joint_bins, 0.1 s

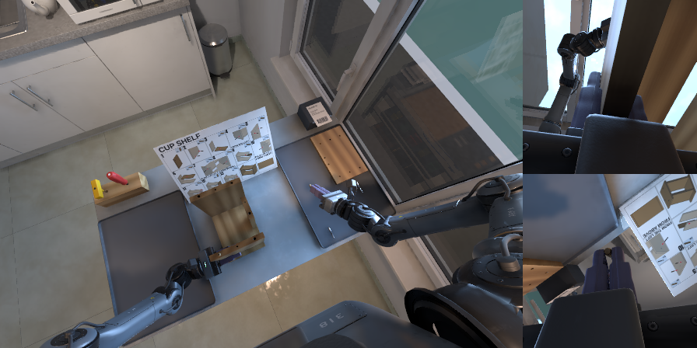R joints 17 62 -100 98 48 -15 -91, 336 -305 118, 79 24 -57, 5 90 44, 6. L joints 29 33 -117 63 43 56 -129, 247 59 126, 0 -100 2, 100 0 0, 20. Torso joints 658. Base. Camera 209 -21 963, 30 -13 -94, -40 -92 0

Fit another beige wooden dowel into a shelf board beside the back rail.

134 130 131 133 118 130 137 14 128 128 128 128 128 128 128 0 128 128 128 128
